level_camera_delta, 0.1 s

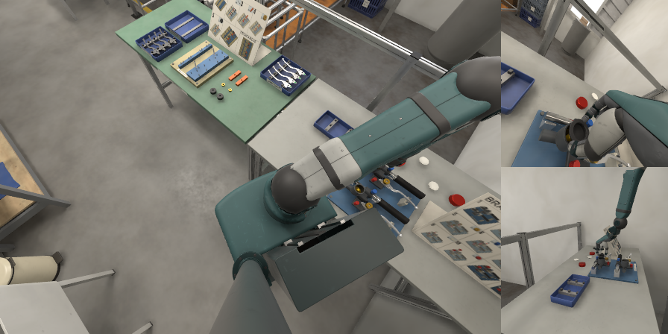R 572 795 340, 0 100 0, 92 0 39, 25, tips 15 18 124, 15 73 125, 7 44 67. Base. Head -25 68. Camera 934, 0 93 37, 100 0 0

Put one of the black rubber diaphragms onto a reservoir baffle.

R501502499500500500485t500505499i501496500m500500500 B500500500
